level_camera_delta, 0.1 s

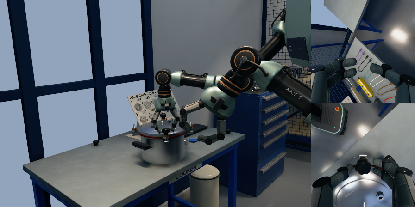R 31 365 1192, 0 100 1, -99 0 -13, 42, tips 0 -30 145, 12 29 147, -12 29 147. L 87 237 699, -57 81 13, 79 58 -18, 25, tips 0 22 130, 12 -20 131, -12 -20 130. Base. Camera 556, -1 20 98, 100 4 0

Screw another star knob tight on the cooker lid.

R502500500500510500499t500500500i500500500m500500500 Lt500501500i500500500m500500500 B500500500
